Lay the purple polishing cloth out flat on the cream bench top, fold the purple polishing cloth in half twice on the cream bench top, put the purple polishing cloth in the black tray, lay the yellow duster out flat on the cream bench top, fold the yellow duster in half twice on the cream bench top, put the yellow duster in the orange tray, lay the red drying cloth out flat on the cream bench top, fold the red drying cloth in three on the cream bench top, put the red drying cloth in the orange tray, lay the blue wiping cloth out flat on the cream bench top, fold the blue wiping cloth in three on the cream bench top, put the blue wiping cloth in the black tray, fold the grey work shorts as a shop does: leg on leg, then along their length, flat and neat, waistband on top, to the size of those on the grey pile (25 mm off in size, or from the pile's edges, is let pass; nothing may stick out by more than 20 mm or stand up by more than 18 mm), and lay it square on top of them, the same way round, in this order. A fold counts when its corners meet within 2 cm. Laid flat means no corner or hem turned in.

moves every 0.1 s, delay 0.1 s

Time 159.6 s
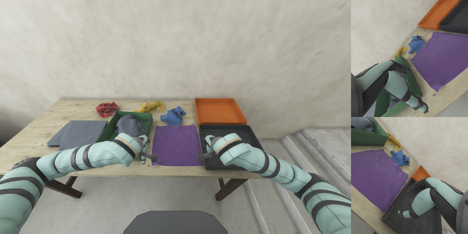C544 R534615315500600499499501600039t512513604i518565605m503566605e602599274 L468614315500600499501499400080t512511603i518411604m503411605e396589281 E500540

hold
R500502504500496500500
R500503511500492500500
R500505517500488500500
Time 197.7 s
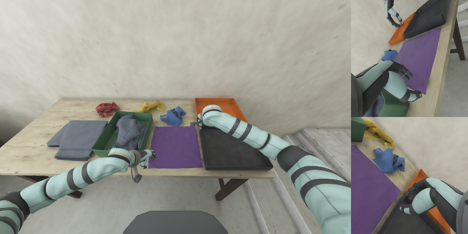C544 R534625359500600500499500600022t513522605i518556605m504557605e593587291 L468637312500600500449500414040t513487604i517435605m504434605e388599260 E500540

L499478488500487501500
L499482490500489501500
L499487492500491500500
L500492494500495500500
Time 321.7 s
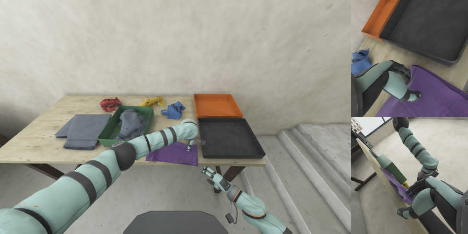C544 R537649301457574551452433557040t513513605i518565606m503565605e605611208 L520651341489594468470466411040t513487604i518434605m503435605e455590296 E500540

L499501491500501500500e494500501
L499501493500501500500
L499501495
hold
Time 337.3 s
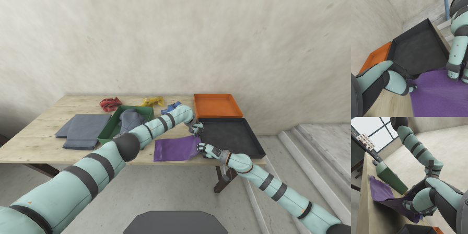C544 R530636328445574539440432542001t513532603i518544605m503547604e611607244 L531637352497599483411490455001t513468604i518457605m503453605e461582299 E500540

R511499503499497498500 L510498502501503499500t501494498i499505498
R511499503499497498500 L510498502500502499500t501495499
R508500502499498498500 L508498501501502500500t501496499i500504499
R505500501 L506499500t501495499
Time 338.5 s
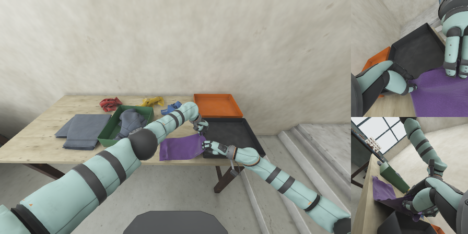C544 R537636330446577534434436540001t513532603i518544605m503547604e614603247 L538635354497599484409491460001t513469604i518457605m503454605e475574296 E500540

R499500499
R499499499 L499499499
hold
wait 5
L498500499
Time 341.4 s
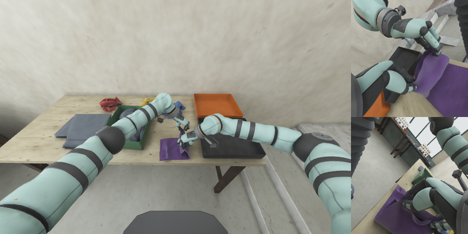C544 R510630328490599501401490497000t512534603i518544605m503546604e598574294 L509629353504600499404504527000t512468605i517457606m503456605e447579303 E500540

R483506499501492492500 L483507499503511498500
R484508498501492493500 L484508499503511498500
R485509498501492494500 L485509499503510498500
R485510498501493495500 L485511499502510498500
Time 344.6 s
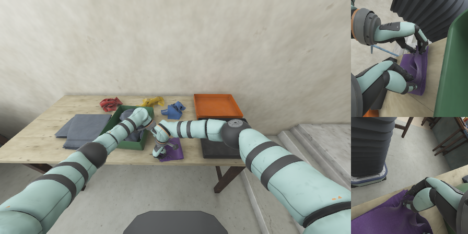C544 R483650327533593517418538457000t511534603i518544605m503547604e547573305 L479649351518597513420507559000t513468605i518457606m503456605e430591296 E500540

hold
hold
L501501499
R501501499
L501500499
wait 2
R502498498500500502500 L501500500t500493498i499506498
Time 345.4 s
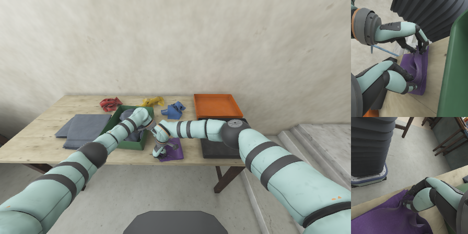C544 R483651327533593518418538457000t511534603i518544605m503547604e547573305 L480649351518597513419507559000t513468605i518457606m503456605e430591296 E500540

R502495498499500503500t502502499i499499499m501502500 L501499500t500498499i499500500m500497500
R501494498498501504500t502491501i500510501m500510501 L502498499t499508499i500487501m500488500
R501495497498501504500t502484501i500517501m500514501 L502497499t499515500i500483500m501485500
Rt501484501i500517501m500512501 Lt500515500i500481500m501486500
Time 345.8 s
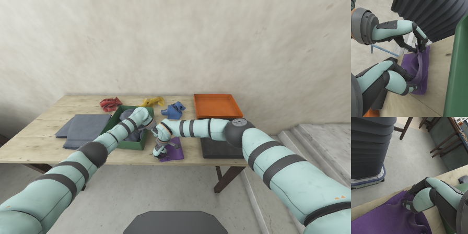C544 R483648327529594516416533457008t512530604i518549605m503553605e550572305 L480648351518597513419507559009t513472604i518451607m503449605e430591296 E500540

R500499499i500510500 Li500490499
Rm500503500 Lt500504500m500496500
Lt500501500
hold
L500500499
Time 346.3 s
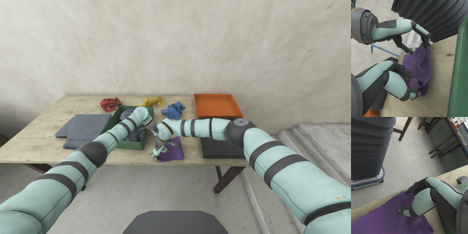C544 R483648326528595515416532456033t513517604i518562605m503562605e551572305 L480648351518597513419507559033t513484605i518438606m504438605e430591296 E500540

R499500498500500501500 L499499500500499501500
R498499496499500502500 L497497501500498501500
R496497495499500502500 L496494501501498501500
R495496495499499502500 L495493501501497501500
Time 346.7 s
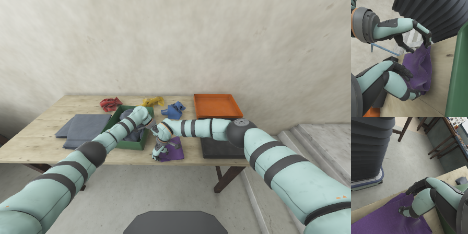C544 R482647325526596514415529456033t513516604i518562605m503562605e552573305 L479646352517598514418506557033t513484605i518438606m504438605e428590296 E500540

R495496494498499503500 L495493502501497501500
R496495494498501504500 L495493502501496502500
R499491494498503504500 L497489501500493502500
R503487494498505505500 L499485500499491502500
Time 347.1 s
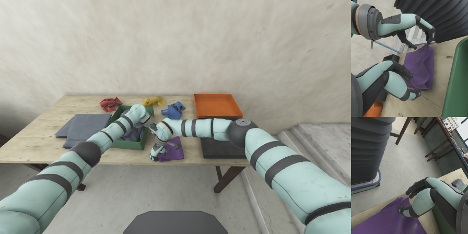C544 R480645323522597512414525456033t513516604i518562605m503562605e553573305 L477643353513598516415503552033t513484605i518438606m504438605e425590295 E500540

R507483495497508507500 L499482498498488502500
R509481494497510507500 L500481498497486503500
R510480494497511507500 L501479498497485503500
R512481495497511507500 L501479498497485502500
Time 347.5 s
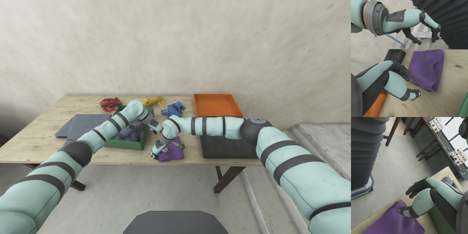C544 R483637321513599506407514467033t513516604i518562605m503562605e563571306 L476634353506599515406501535033t513484605i518438606m504438605e418588294 E500540

R520488497498511506500 L499483497497485501500
R527494498499512506500 L498487496496485500500
R530496498499512506500 L498488495496486500500
R531497498499512505500 L499488495496486500500
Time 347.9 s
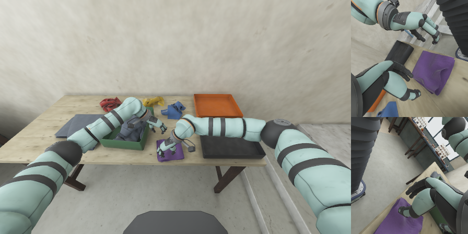C544 R492631320504600502401504484033t513516604i518562605m503562605e578571304 L476627351502599510401500512033t513484605i518438606m504438605e412586293 E500540

R531497499500512505500 L499489495496485500500
R531497500500512505500 L498489495496485499500
R531496500499512504500 L498488495496485499500
R529497499499512504500 L498489495496486500500
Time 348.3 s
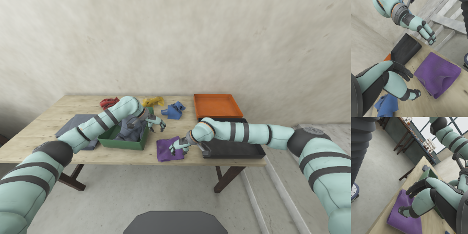C544 R506629320496600502400496503033t513516604i518562605m503562605e595572296 L475621349500600504401501489033t513484605i518438606m504438605e406583292 E500540

R523498499499509504500 L498492495497489500500
R516499499500506503500 L499494496498493500500
R508501500500503501500 L499497498499496500500
R502501500 L499500499
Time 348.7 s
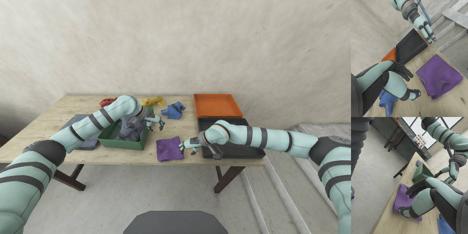C544 R514628320491600502402491516033t513516604i518562605m503562605e606572289 L474618348500600500403500474033t513484605i518438606m504438605e402581291 E500540

hold
hold
R501501498500502501500t500497500i500503500m500503500 L501503498500497500500t500503500i500497500m500497500
R503501497501504502500t500492500i500508500m500507500 L502505496500493500500t500508500i500492500m500491500
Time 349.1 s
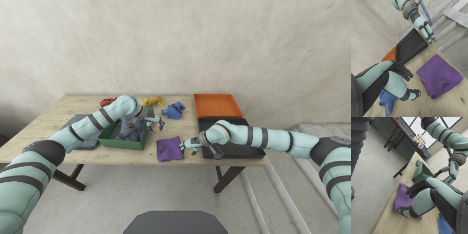C544 R515628320491600502402491516034t513516604i518562605m503563605e607572288 L474618348500600500404500473034t513484605i518437606m504438605e402581291 E500540

R505502495502506502500t500493500m500507500 L503508495500489500500t500513500i500487500m500487500
R505502494502507503500 L503510495500485500500t500517500i500484500m500484500
R506503495502508504500e510515484 L503511494500484499500t500514500i500487500m500487500
R506504496502508504500e509521480 L503511494501484499500
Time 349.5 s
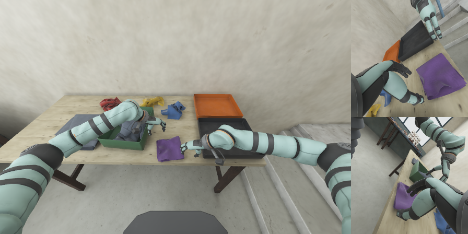C544 R517629318487599505405486527048t513509604i518570605m503570605e611576282 L476622346500600500412500452069t513502605i518419606m504420605e400583288 E500540

R506504495502508504500e507522479 L504511494501484500500m500497500
R506504495502508504500e506521478 L504511494500484500500
R505505495502508504500e504522477 L503512494500484500500
R505504496502508503500e503522477 L502512494500484500500
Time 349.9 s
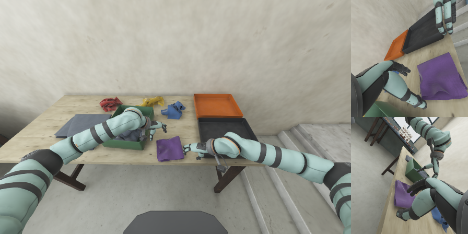C544 R519630317482598509409480537048t513509604i518570605m503570605e614583275 L477626344500600500425500434075t513505605i518417606m504417605e400586286 E500540

R506503495502509503500e502521476 L502511494500484500500
R506503495502509504500e501522474 L503511495500484500500
R506504495502508504500e499522473 L503511495501484500500
R506504495502508504500e497523472 L503512494501484500500
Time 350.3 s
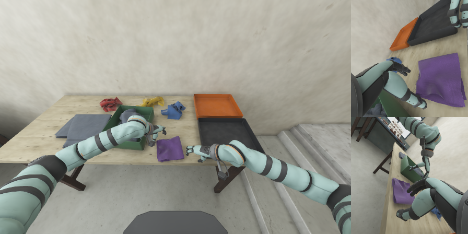C544 R522631316478597514416474548048t513509604i518570605m503570605e615593264 L478631342500600500443500417075t513505605i518417606m504417605e402591284 E500540

R506503495502508504500e495522472 L503511494500484500500e508511497
R506504495502508503500e494521471 L503512494500484500500
R505505494503509503500e491522468 L503512494500484500500
R504506493504510504500e488523464 L503513495500484500500
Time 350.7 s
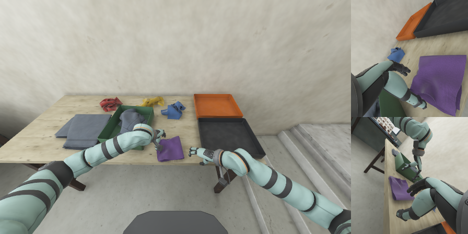C544 R524632314475595520424468557048t513509604i518570605m503570605e613603252 L479636340501600500466500406075t513505605i518417606m504417605e405597282 E500540

R504508490505511505500e481527454 L502514496500484501500
R503509487506512506500e462536436 L502516497500483501500
R503510487507513506500e438539423 L502516498500483500500
R504511487507514506500e432528427 L502515497501485500500
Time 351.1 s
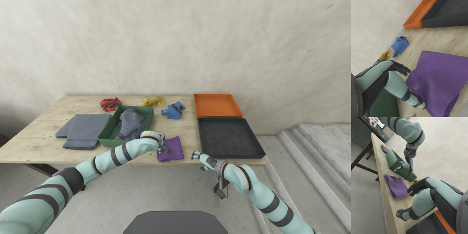C544 R526635310471591531438458566048t513509604i518570605m503570605e603616230 L480642339500600500491500400075t513505605i518417606m504417605e412604279 E500540

R504510488507514505500e443512442 L501514498501490500500
R502509490508512504500e453503455 L501513499500494500500
R500508493508511504500e459498464 L500512499
R500507494507510504500e465495471 L500510499
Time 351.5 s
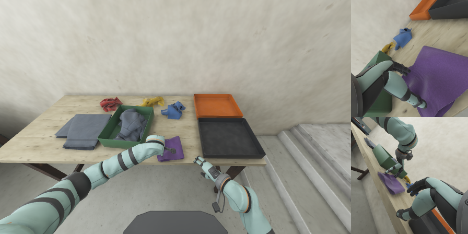C544 R528638306472584546455446571048t513509604i518570605m503570605e578622204 L481647339501600500505500400075t513505605i518417606m504417605e417608277 E500540

R500506494505508502500 L500508500
R499505496504506502500 L500507499
R499504498
R500503499501501500500 Lt500499500
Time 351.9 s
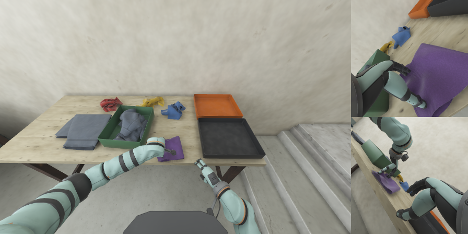C544 R528640305474579555466439571048t513509604i518570605m503570605e567621195 L481650339500600500505500400075t513505605i518417606m504417605e417609277 E500540

Lt500494501i500503501m500502500
Lt500489502i499506501m500504500
Lt500488501i499507501m500504500
Lm500503500
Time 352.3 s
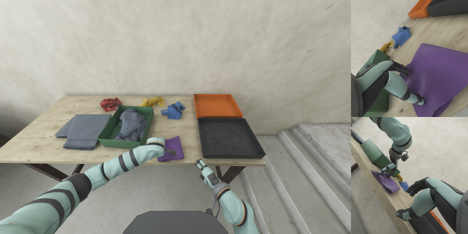C544 R528640305474579556466439571048t513509604i518570605m503570605e567620194 L481650339500600500505500400065t513498606i517421607m504419605e417609277 E500540

R500502500 L500502500t500509499i500495499m500497500
R499503500 L500503500t500512498
R499503500
L500502500
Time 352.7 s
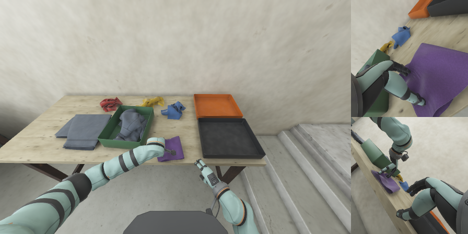C544 R528641305474579556466439571048t513509604i518570605m503570605e566621194 L481651339500600500505500400072t513503605i517418606m504418605e417609277 E500540

hold
hold
hold
hold
L500503499
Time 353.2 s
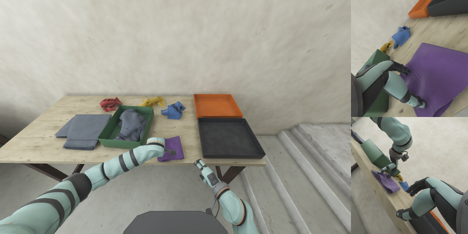C544 R528641305474579556466439571048t513509604i518570605m503570605e566621194 L481651339500600500505500400074t513504604i517417606m504417605e417609277 E500540

hold
L500503500
L500503500
hold
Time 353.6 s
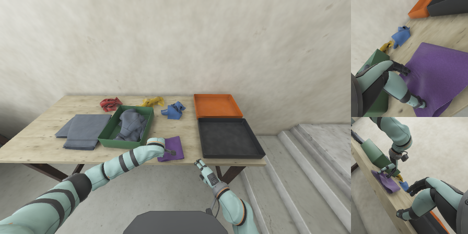C544 R528641305474579556466439571048t513509604i518570605m503570605e566621194 L481651339500600500505500400074t513504604i517417606m504417605e417609277 E500540

hold
L500503499
L500504499500499501500
L500504499
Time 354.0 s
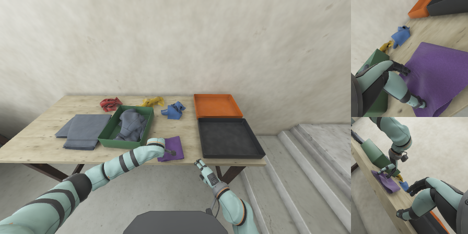C544 R528641305474579556466439571048t513509604i518570605m503570605e566621194 L481652339500600500505500400074t513504604i517417606m504417605e417609277 E500540

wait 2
Lm500499500
L502503500t500503500i500496499m500496500
L503503501
L504502501
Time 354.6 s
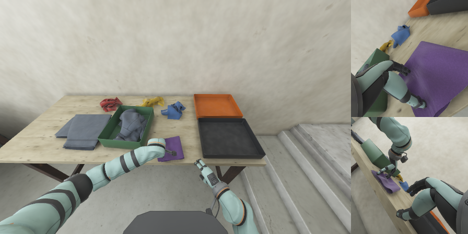C544 R528641305474579556466439571048t513509604i518570605m503570605e566621194 L481652339499600500506500400076t513505604i517416606m504416605e418609277 E500540

L504501501t500501500m500498500
L504501502
L503502502
hold
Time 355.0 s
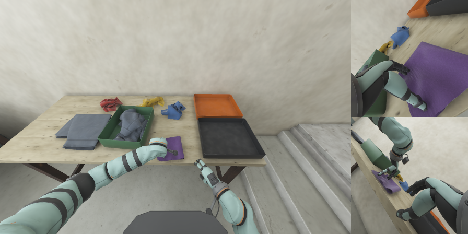C544 R528641305474579556466439571048t513509604i518570605m503570605e566621194 L483652340499600500506500400080t512508604i517414605m503413605e420609277 E500540

hold
hold
L501499500
L501496500
L501493499501500500500
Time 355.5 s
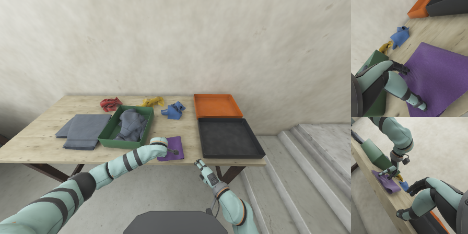C544 R528641305474579556466439571048t513509604i518570605m503570605e566621194 L484652340499600500506500400080t512508604i517414605m503413605e421609278 E500540

L500490499
L500489502500501499500
L501488506498503500500
L502486515496508501500
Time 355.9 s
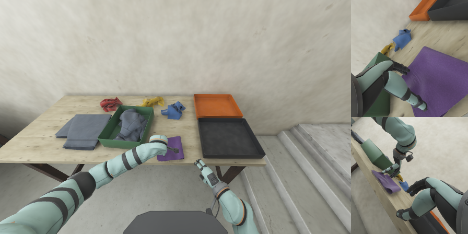C544 R528641305474579556466439571048t513509604i518570605m503570605e566621194 L484647340500600501505501400080t512508604i517414605m503413605e420609278 E500540

L502484523495512501500
L502483527494513500500
L502483527494514500500
L502483526495514501500m500501500
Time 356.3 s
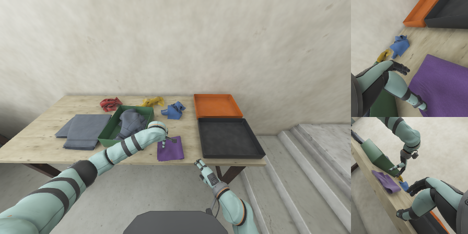C544 R528641305474579556466439571048t513509604i518570605m503570605e566621194 L485639349498600493489493401080t512508604i517414605m503413605e421601287 E500540

L502483525495513501500
L503487520496511500500
L502491514497508500500
L501496507
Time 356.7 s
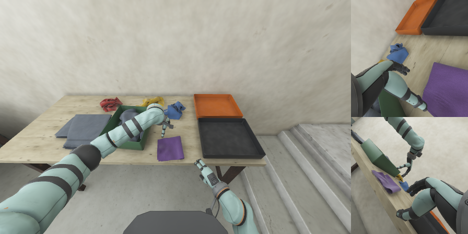C544 R528641305474579556466439571048t513509604i518570605m503570605e566621194 L486632360495599486470485406080t512508604i517414605m503414605e425592295 E500540

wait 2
L500502499500500500500
hold
L499502498t500496501i500504501m500502500
L498503495502502498500t500491501i500510501m500508500
